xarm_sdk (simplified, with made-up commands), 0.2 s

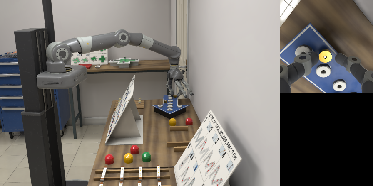R 671 454 72, 2 -2 -100, 79 -61 3, 29, tips 0 -26 175, 30 123 158, 0 27 178, -30 123 158. Base. Camera 873 -1678 700, -20 94 -28, 98 20 -3
arm.set_servo_cartesian([670.8, 453.9, 71.9, 178.2, 0.1, 52.1])
arm.set_gripper_position(164)
arm.move_thumb(0.0, -26.0, 174.9)
arm.move_index(30.3, 123.4, 157.6)
arm.move_middle(0.0, 26.6, 178.2)
arm.move_ring(-30.3, 123.0, 158.2)
base.move(0.0, 0.0, 0.0)

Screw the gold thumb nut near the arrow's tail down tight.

arm.set_servo_cartesian([669.8, 454.3, 68.7, 178.3, 0.2, 51.9])
arm.set_gripper_position(128)
arm.move_thumb(0.0, -23.5, 175.9)
arm.move_index(30.3, 123.8, 157.3)
arm.move_middle(0.0, 21.6, 178.2)
arm.move_ring(-30.3, 123.7, 157.5)
base.move(-0.1, 0.0, 0.0)
